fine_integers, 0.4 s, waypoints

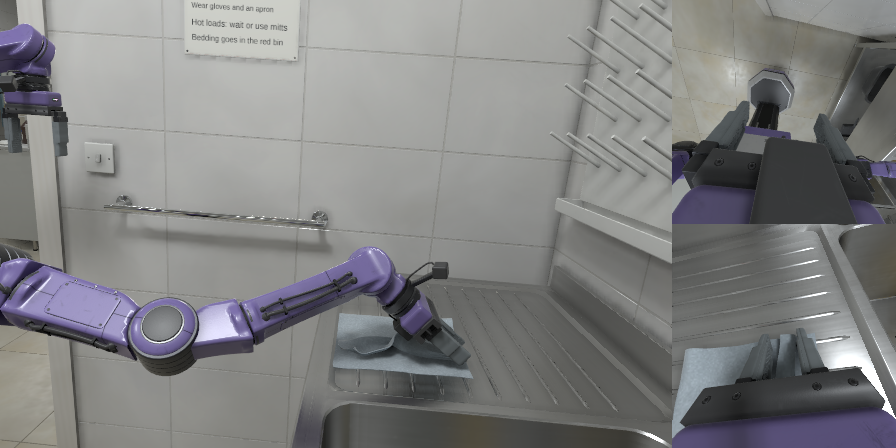R 199 -986 924, 0 -79 -62, -100 0 0, 36. L 416 -80 1195, 0 0 -100, 0 -100 0, 94. Camera -516 -788 1302, 97 4 -23, 6 -100 7
19854,-98581,92373,16850,-16778,8174,3576,41585,-8017,119472,31411,-36,-2,9400

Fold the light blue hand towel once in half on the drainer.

19443,-98306,94160,16832,-16785,8159,3644,41586,-8002,119472,31407,-35,1,9400
